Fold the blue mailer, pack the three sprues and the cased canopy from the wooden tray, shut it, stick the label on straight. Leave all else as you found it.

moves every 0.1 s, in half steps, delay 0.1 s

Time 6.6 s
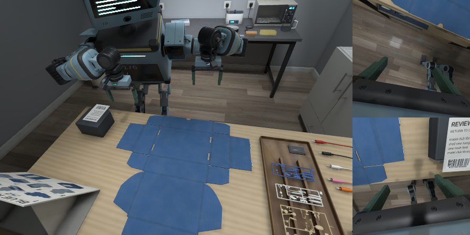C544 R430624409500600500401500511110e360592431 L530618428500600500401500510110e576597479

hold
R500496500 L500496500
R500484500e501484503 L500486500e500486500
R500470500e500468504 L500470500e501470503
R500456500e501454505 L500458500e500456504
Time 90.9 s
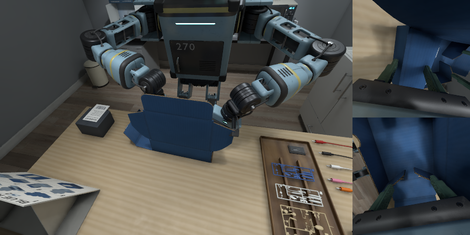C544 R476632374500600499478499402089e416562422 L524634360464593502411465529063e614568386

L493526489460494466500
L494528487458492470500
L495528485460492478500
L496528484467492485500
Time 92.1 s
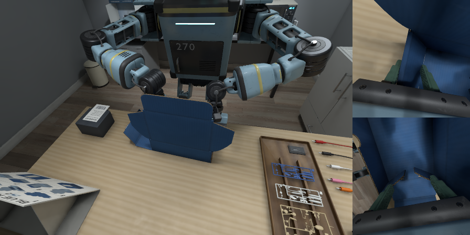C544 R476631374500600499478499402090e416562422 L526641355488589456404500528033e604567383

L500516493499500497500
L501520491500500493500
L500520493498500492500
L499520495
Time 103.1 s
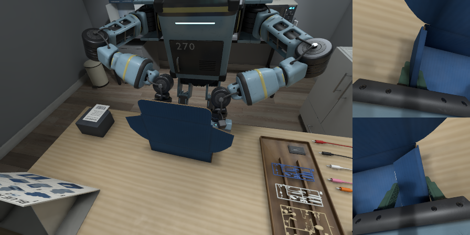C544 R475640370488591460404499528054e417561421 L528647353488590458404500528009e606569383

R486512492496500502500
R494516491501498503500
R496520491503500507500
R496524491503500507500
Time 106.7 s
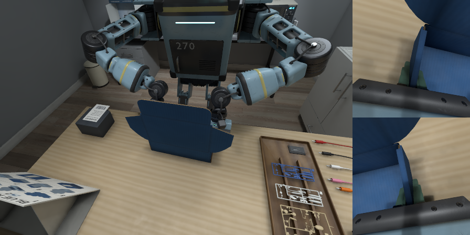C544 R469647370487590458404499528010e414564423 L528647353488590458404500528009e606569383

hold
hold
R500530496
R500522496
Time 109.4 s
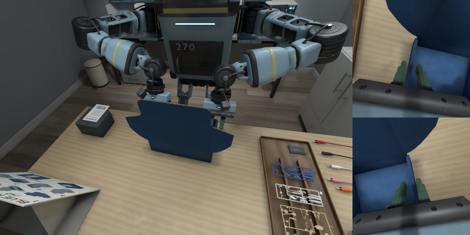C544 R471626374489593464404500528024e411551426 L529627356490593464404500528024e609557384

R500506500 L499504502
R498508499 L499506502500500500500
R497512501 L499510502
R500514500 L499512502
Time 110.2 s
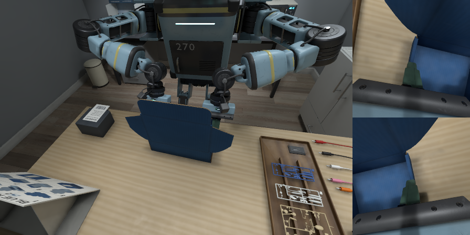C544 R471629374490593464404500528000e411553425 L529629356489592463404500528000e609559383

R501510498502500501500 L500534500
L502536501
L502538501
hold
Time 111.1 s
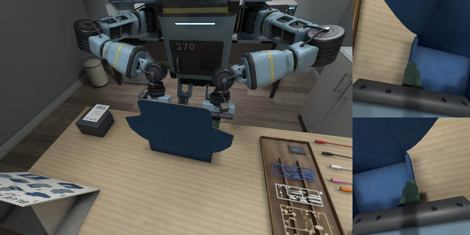C544 R471629374489592464404500528000e411554425 L529629356489592463404500528000e609559383

R498532499
R498534499
hold
R498532499
R498522499e504504498 L502512501
R498510499 L502508501
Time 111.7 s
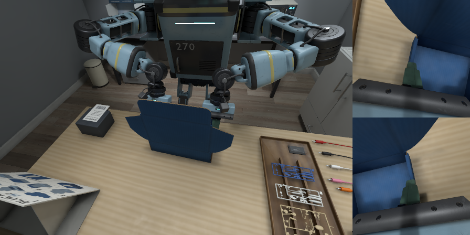C544 R471629374489592464404499528000e412553425 L529629356489592463404500528000e609559384

R498496499 L501498503
R497482501 L501484505
R502464513 L504466516
R508456529 L508456529e510470506
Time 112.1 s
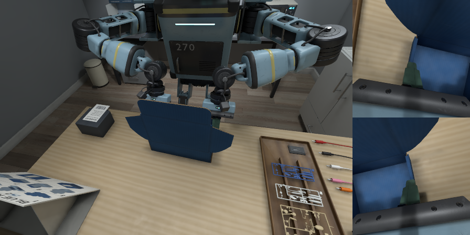C544 R471625374489593465404499528000e411551426 L529625358489593464404500528000e610557384

R512458542504500498500 L512458542505500499500
R511464544508500498500 L514462546508500498500
R506480529 L510480530
R503496511
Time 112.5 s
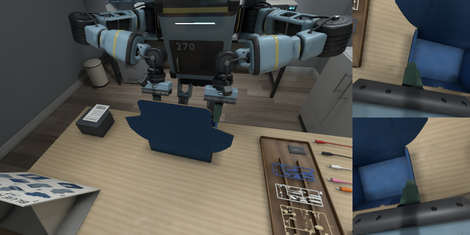C544 R473617383490594467404500528000e409546428 L532617366490594467404500528000e613552385

L500502500
L498502499501500498500
hold
hold
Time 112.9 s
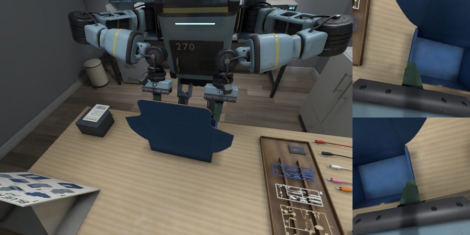C544 R473617383490594468404499528000e409546428 L532617366491594467404500528000e613552385

hold
hold
R500500500 L499500502
Re503492499
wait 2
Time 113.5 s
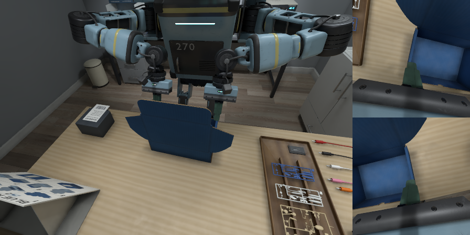C544 R473617383490594468404499528000e409545428 L532617366491594467404500528000e613552385

hold
R474478524509500496500 L542500481501516498514
R446456547519498495500 L584498462505532496511e592498542
R436446559522496495500 L600498458505538496500e597496552
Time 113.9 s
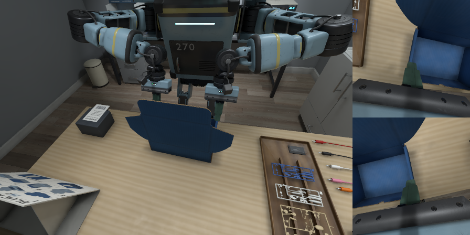C544 R469614386492596472404500528000e404543434 L538617363489594469407501535011e622552389

R432448562523496493500 L600500458505540496500
R431452563525496494500 L596504453504542493500
R433450564525496494500 L592506446504544493500
R435450564525498494500 L584510439504546493500
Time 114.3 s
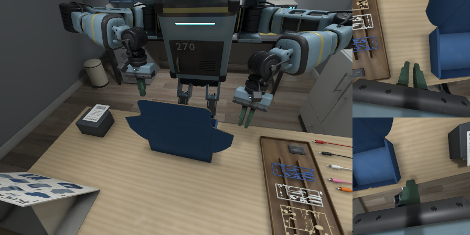C544 R455603399497599488403500525000e391541450 L559617353484596476422503562011e638554400

R439450559522498495500 L578512430504550493500
R464470536514498497500 L566516426504552493500e493504493
R486490512 L560518422504552493500
L553516417504552493500
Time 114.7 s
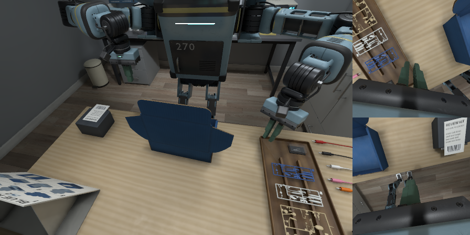C544 R445595409500600499403501523000e386541460 L575620338481597486449503586011e637555399

R500500500502500501500 L553516417505552491500
L544512424504548493500
L538510427502544492500
R500502500 L527508444501534494500
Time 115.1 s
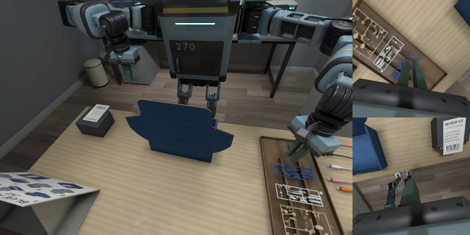C544 R445595409500600500403500523000e387541459 L585623321482598497484500599011e625559391

L512506472500518496500
L504502493
hold
hold
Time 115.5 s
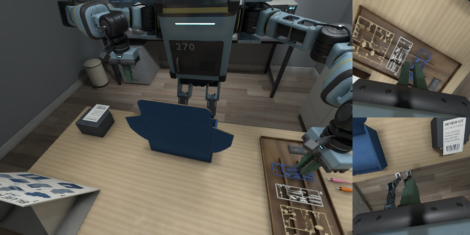C544 R445595409500600500403500523000e387541459 L588623315484599500496500600011e621560388

L500502500500500500500
hold
R498500499
R498498499
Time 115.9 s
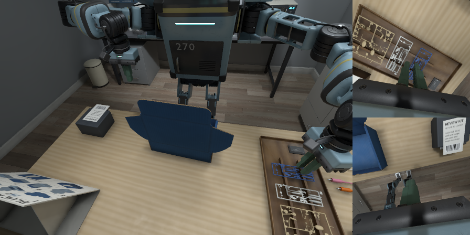C544 R445595409500600500403500523000e387541459 L588624315484599499496500600011e621560388

hold
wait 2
B500501499
B501504497
L500500500 B501509493
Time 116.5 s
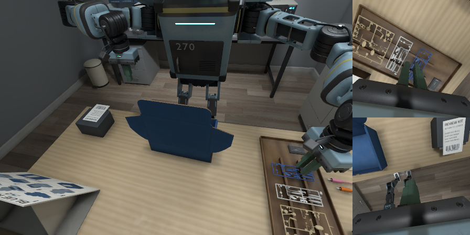C544 R445595409500600500403500523000e387541460 L588624315485599499496500600011e621560388

B502515489
B503521486
B504525483
B504528480
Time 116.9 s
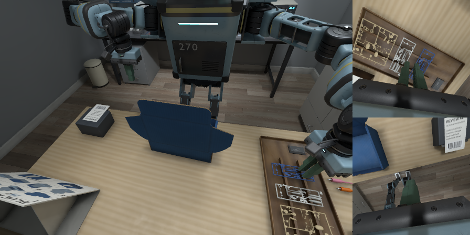C544 R449595409500600500404500527000e394541462 L588623311485599500499500600011e625560381

B505531477
B506534475
B506536474
B506536474
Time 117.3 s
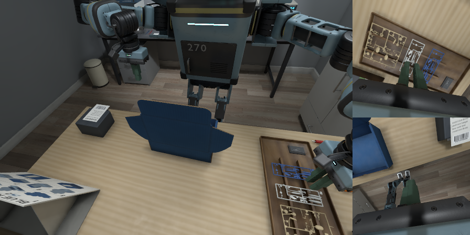C544 R456595409500600500406500533000e406541466 L588623301485599501506500600011e630560368

B506536474
B505535475
B505534476
B505532477
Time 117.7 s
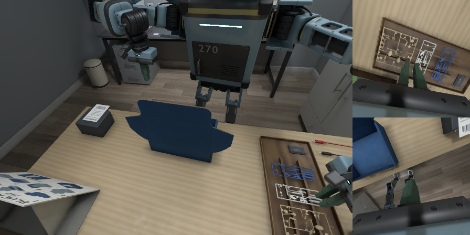C544 R465595408500600500409500541000e419541469 L589624290485599502514500599011e635560354

B505528479
B504524482
B503521485
B502516489
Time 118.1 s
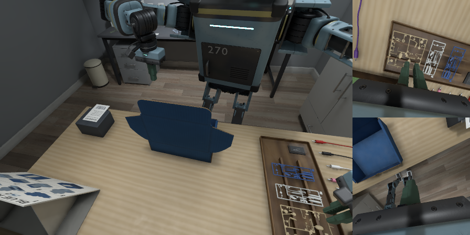C544 R472595407500600500411500546000e428541471 L588624282485599503520500598011e638560344

B501511492
hold
hold
hold
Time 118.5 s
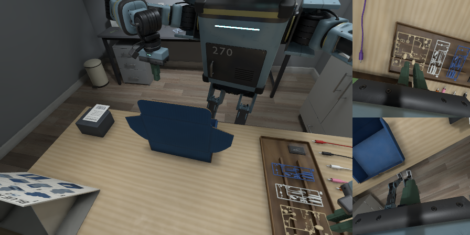C544 R474594407500600500412500548000e431541471 L588624279485599504522500598011e638560341

hold
hold
L498506499
L484526504
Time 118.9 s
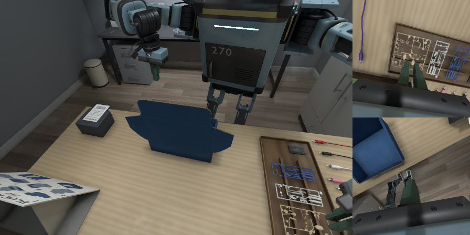C544 R474595407500600500412500548000e431541471 L587624280485599503522500598011e638560341

L467548508500502500500
L464558506
L467554504
L479548504
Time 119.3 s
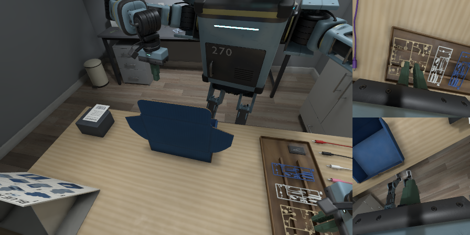C544 R473595407500600500412500548000e431541471 L581634281485599504523500597011e632566341

L492540502
L497538501
L497534501
L497520501
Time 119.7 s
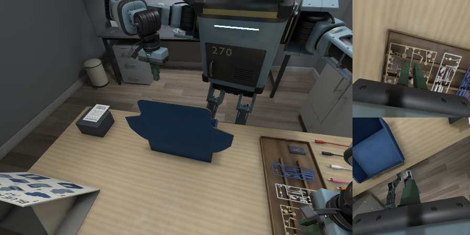C544 R474595407500600500412500548000e431541471 L579643281485599504523500597011e630570341

hold
L500500500
hold
hold
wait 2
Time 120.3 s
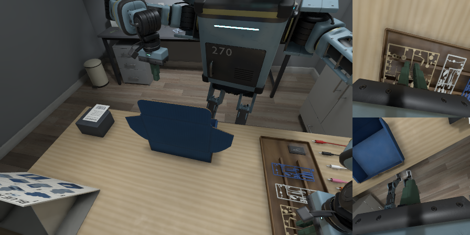C544 R474595407500600500412500548000e431541471 L579644281485599504523500597011e629571341

L500498500
hold
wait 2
L500500500500500500497
L500500500500500500506
